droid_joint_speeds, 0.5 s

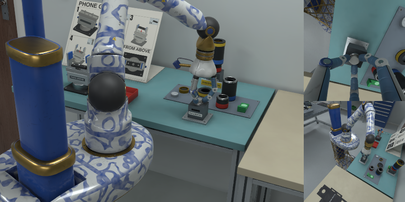R joints 133 -36 111 115 39 60 -47, 444 -44 929, -4 2 -100, 100 9 -4, 23, tips 0 -20 147, 18 10 147, -15 9 146. Torso joints 505. Base. Camera -692 -869 1619, 65 61 -45, 69 -73 2

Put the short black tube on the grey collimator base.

[0.00, 0.00, 0.00, 0.00, 0.00, 0.00, 0.00, 0.78, 0.000, -0.005, 0.002, 0.002, 0.001, 0.002, -0.007, 0.003, 0.000, 0.000, 0.000, 0.000, 0.000]
